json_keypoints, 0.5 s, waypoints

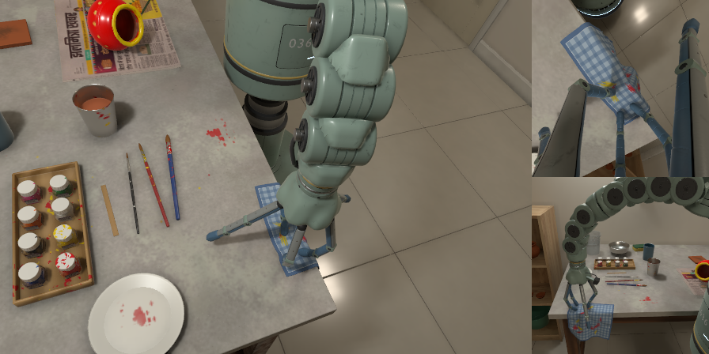R 568 -204 772, 0 0 -100, 100 0 0, 37, tips 0 -24 192, 137 -45 167, 15 20 191, -14 20 192, -136 -44 168. Camera 795 -426 1368, -51 31 -80, 36 92 13
{"arm": {"points": [567.7, -203.9, 892.1, 539.4, -204.2, 772.1, 596.2, -204.2, 772.1], "thumb": [0.0, -24.3, 191.9], "index": [137.2, -44.6, 166.7], "middle": [14.7, 20.2, 191.5], "ring": [-14.4, 19.8, 191.6], "little": [-136.1, -44.2, 167.7]}}

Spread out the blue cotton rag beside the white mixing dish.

{"arm": {"points": [567.6, -203.4, 889.7, 538.0, -203.6, 769.7, 597.2, -203.6, 769.7], "thumb": [0.0, -25.2, 191.4], "index": [139.9, -45.8, 163.8], "middle": [16.0, 22.3, 192.2], "ring": [-14.8, 20.4, 192.4], "little": [-139.8, -45.8, 164.0]}}
